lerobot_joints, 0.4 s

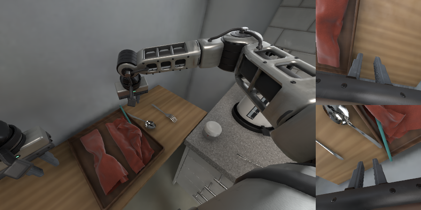R joints 92 26 -99 95 -105 77 73, 506 -75 87, 29 -1 -96, 1 100 -1, 21. L joints 94 61 -99 131 -92 85 -87, 331 214 91, 1 0 -100, -40 92 0, 26. Torso joints 475. Base. Head -22 45. Camera 115 -30 441, 66 -27 -71, -37 -93 0
{"right_j1.pos": 92.2, "right_j2.pos": 25.6, "right_j3.pos": -98.9, "right_j4.pos": 95.4, "right_j5.pos": -105.3, "right_j6.pos": 76.9, "right_j7.pos": 72.9, "right_grip.pos": 19, "left_j1.pos": 94.3, "left_j2.pos": 61.5, "left_j3.pos": -99.1, "left_j4.pos": 130.8, "left_j5.pos": -92.3, "left_j6.pos": 84.7, "left_j7.pos": -87.4, "left_grip.pos": 24, "t1.pos": 475.1, "forward.pos": 0.0, "left.pos": 0.0, "turn_left.pos": 0.0, "pan.pos": -22.0, "tilt.pos": 45.0}

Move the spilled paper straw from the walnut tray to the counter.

{"right_j1.pos": 91.5, "right_j2.pos": 21.1, "right_j3.pos": -99.2, "right_j4.pos": 93.7, "right_j5.pos": -108.3, "right_j6.pos": 77.7, "right_j7.pos": 80.1, "right_grip.pos": 19, "left_j1.pos": 94.3, "left_j2.pos": 61.5, "left_j3.pos": -99.1, "left_j4.pos": 130.8, "left_j5.pos": -92.3, "left_j6.pos": 84.7, "left_j7.pos": -87.4, "left_grip.pos": 24, "t1.pos": 475.1, "forward.pos": 0.1, "left.pos": 0.0, "turn_left.pos": 0.0, "pan.pos": -22.0, "tilt.pos": 45.0}
